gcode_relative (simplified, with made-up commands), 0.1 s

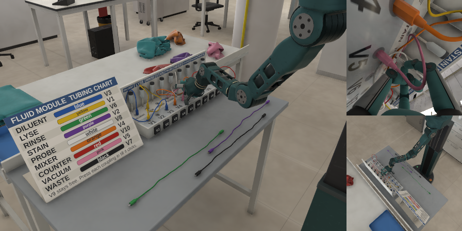R 691 -147 974, 92 -6 -40, 40 1 92, 14, tips 0 30 107, 7 4 148, -7 4 148. Base. Camera -168 782 1625, 59 -60 -54, -72 -69 0

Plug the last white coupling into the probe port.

G91 G1 X2.5 Y-0.6 Z-0.2 A0.0 B0.0 C0.0 S13.5
